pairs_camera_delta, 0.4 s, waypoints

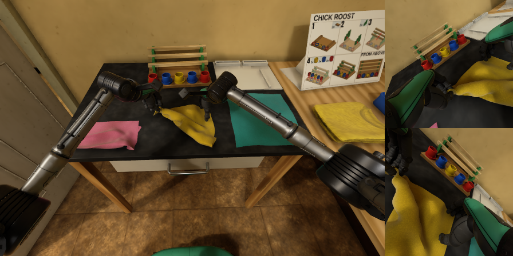R 48 -64 661, -1 63 77, -15 -77 63, 54, tips 15 12 125, 21 80 126, 4 81 125, -13 81 122, -28 83 109. L -130 -70 636, 19 63 76, -13 78 -61, 0, tips 17 -48 120, 21 -60 126, 4 -53 124, -12 -51 122, -28 -53 109. Base. Head -3 42. Camera 1280, 1 -65 -76

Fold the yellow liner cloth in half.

R: position x=+1 y=+3 z=+2 rotation rx=+0.3 ry=+0.1 rz=+0.0 grip=-16 thumb thumb_x=+1 thumb_y=+4 thumb_z=+0 index index_x=+0 index_y=-10 index_z=+0 middle middle_x=+0 middle_y=-9 middle_z=+0 ring ring_x=+0 ring_y=-15 ring_z=+0 little little_x=+0 little_y=-14 little_z=+0 | L: position x=+0 y=+0 z=+1 thumb thumb_x=+1 thumb_y=-18 thumb_z=-9 index index_x=-1 index_y=+18 index_z=-7 middle middle_x=+0 middle_y=+4 middle_z=-2 ring ring_x=+0 ring_y=-1 ring_z=+0 little little_x=+0 little_y=+0 little_z=+0 | base forward=+0 left=+0 turn_left=+0.0
